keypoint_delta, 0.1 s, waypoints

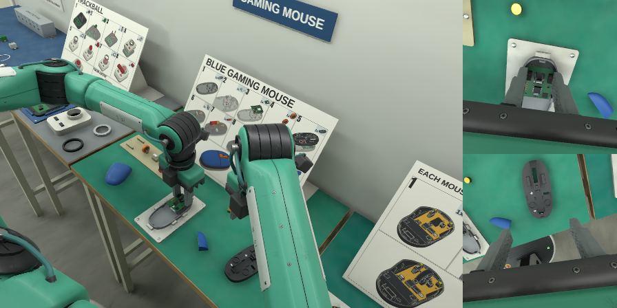R 72 526 370, 0 100 0, 61 0 -80, 78. L -78 646 542, 0 100 0, 75 0 -66, 33. Camera 1478, 5 67 74, 100 -7 0

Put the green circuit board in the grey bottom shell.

R501500500500500500498501499 L500503500495499503502499497
